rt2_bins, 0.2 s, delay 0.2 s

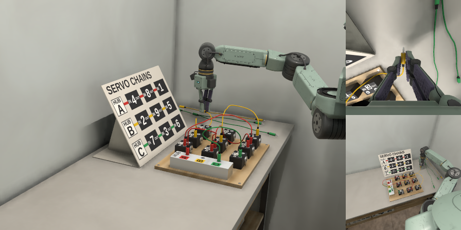R 758 -207 84, 0 0 -100, -43 -90 0, 10. Base. Camera 175 1448 604, 38 -87 -30, -91 -41 3

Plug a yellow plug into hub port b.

0 126 131 128 128 130 156 239 128 128 128
